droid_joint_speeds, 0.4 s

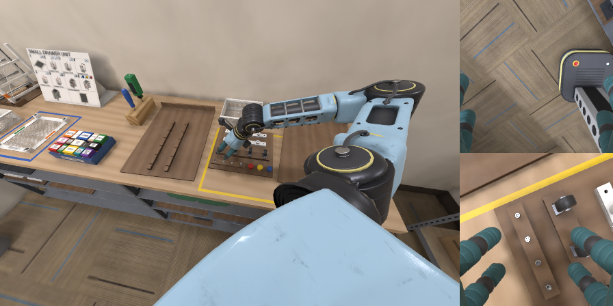R joints 58 91 -79 131 -117 53 -57, 417 -310 898, 40 11 -91, 27 -96 0, 59, tips 19 -38 131, 19 37 131, -19 37 131, -19 -38 131. L joints 3 104 18 105 -70 106 -70, 377 426 1142, 0 0 -100, 0 -100 0, 112, tips 19 66 131, 19 -66 131, -19 -66 131, -19 66 131. Torso joints 706. Base. Head -41 53. Camera 108 -49 1398, 45 -40 -80, -66 -75 0

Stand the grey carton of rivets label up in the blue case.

[0.00, -0.01, 0.00, -0.01, 0.00, 0.00, 0.00, 0.47, 0.000, 0.000, 0.000, 0.000, 0.000, 0.000, 0.000, 0.000, 0.000, 0.000, 0.000, 0.000, -0.01, 0.01, 0.00, -0.01, 0.00, -0.01, -0.01, 0.00, 0.000, 0.000, 0.000, 0.000, 0.000, 0.000, 0.000, 0.000, 0.000, 0.000, 0.000, 0.000, 0.000, -0.247, -0.199, -0.001, 0.00, 0.00]
